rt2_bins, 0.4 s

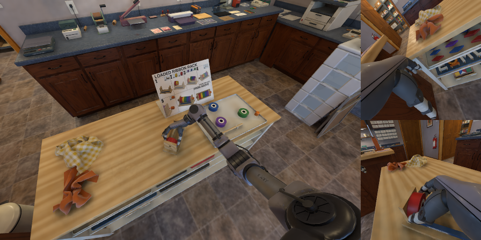R 527 -272 67, -35 58 -74, 86 52 1, 62, tips 20 12 127, 24 89 127, 5 90 127, -18 121 117, -41 110 98. L 352 400 25, 0 0 -100, -100 0 0, 96, tips 15 12 123, 26 -105 124, 5 -106 125, -16 -106 122, -40 -102 103. Base. Head -42 52. Camera 216 -50 746, 46 -41 -79, -67 -74 0

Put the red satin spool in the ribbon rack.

0 127 129 127 128 128 128 129 126 112 128 128 134 128 128 137 128 128 128 128 128 128 128 128 128 128 128 128 128 0 128 128 128 128 128 128 128 128 128 128 128 128 128 128 128 128 128 128 128 128
